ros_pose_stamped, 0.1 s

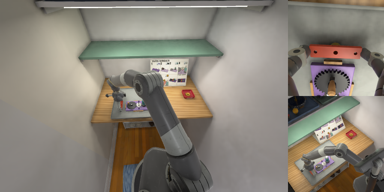R 512 483 42, 0 0 -100, 97 23 0, 97, tips 0 -62 176, 30 108 170, 0 58 178, -30 108 170. Base. Camera 17 171 787, 65 12 -75, 18 -98 0
pose: {position: {x: 0.5117, y: 0.4831, z: 0.0417}, orientation: {x: 0.620, y: 0.785, z: 0.000, w: 0.000}}
gripper: {position: 0.0967}
thumb: {thumb_x: 0.0000, thumb_y: -0.0618, thumb_z: 0.1758}
index: {index_x: 0.0303, index_y: 0.1081, index_z: 0.1697}
middle: {middle_x: 0.0000, middle_y: 0.0582, middle_z: 0.1781}
ring: {ring_x: -0.0303, ring_y: 0.1079, ring_z: 0.1698}
base: {forward: 0.0000, left: 0.0000, turn_left: 0.000}

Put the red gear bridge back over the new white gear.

pose: {position: {x: 0.5130, y: 0.4824, z: 0.0530}, orientation: {x: 0.620, y: 0.785, z: 0.000, w: 0.000}}
gripper: {position: 0.0818}
thumb: {thumb_x: 0.0000, thumb_y: -0.0500, thumb_z: 0.1759}
index: {index_x: 0.0303, index_y: 0.1013, index_z: 0.1736}
middle: {middle_x: 0.0000, middle_y: 0.0424, middle_z: 0.1780}
ring: {ring_x: -0.0303, ring_y: 0.1012, ring_z: 0.1737}
base: {forward: 0.0001, left: 0.0000, turn_left: 0.000}
